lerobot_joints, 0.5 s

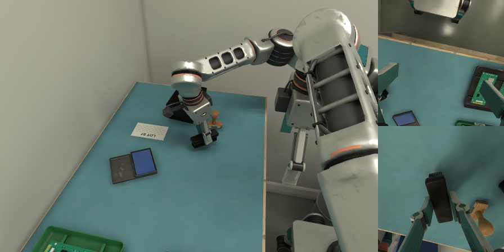R joints 110 11 -103 60 -118 128 -40, 628 -147 60, -19 -17 -97, 66 -75 0, 31. L joints 130 24 -83 103 -99 127 -139, 410 83 259, 0 0 -100, 0 100 0, 144. Torso joints 230. Camera 531 525 702, 17 -73 -66, -98 -22 0
{"right_j1.pos": 109.8, "right_j2.pos": 11.0, "right_j3.pos": -103.3, "right_j4.pos": 60.2, "right_j5.pos": -117.8, "right_j6.pos": 128.4, "right_j7.pos": -39.8, "right_grip.pos": 21, "left_j1.pos": 129.9, "left_j2.pos": 23.7, "left_j3.pos": -82.7, "left_j4.pos": 103.5, "left_j5.pos": -99.4, "left_j6.pos": 126.6, "left_j7.pos": -139.2, "left_grip.pos": 100, "t1.pos": 229.5}

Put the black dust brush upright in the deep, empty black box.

{"right_j1.pos": 111.3, "right_j2.pos": 10.5, "right_j3.pos": -104.0, "right_j4.pos": 59.2, "right_j5.pos": -117.3, "right_j6.pos": 129.8, "right_j7.pos": -41.4, "right_grip.pos": 14, "left_j1.pos": 129.9, "left_j2.pos": 23.7, "left_j3.pos": -82.7, "left_j4.pos": 103.5, "left_j5.pos": -99.4, "left_j6.pos": 126.6, "left_j7.pos": -139.1, "left_grip.pos": 100, "t1.pos": 229.5}
